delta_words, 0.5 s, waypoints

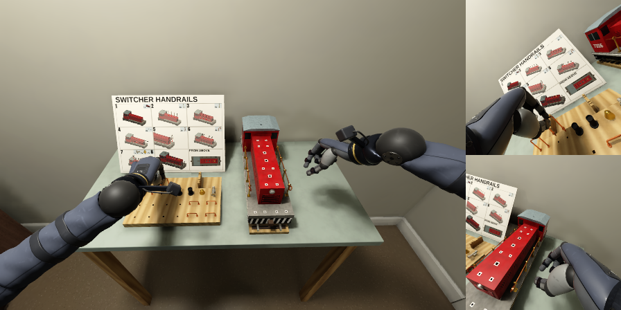R 220 398 405, -42 90 4, -2 -5 100, 4, tips 15 32 125, 16 60 125, 6 43 74, -10 40 66, -21 39 59. L -225 459 423, -1 90 43, 8 43 -90, 0, tips 15 -39 124, 17 -53 125, 6 -44 66, -10 -41 59, -21 -41 54. Base. Camera 1375, 0 65 76, 100 0 0

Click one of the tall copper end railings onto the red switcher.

Rt500500499i500500500m500500499r500500500l500500500 L right 161 up 43 near 83 tipnear 1 ccw 1 tipright 1t501495499i501505498m500500500r500500500l501501501 B500500500
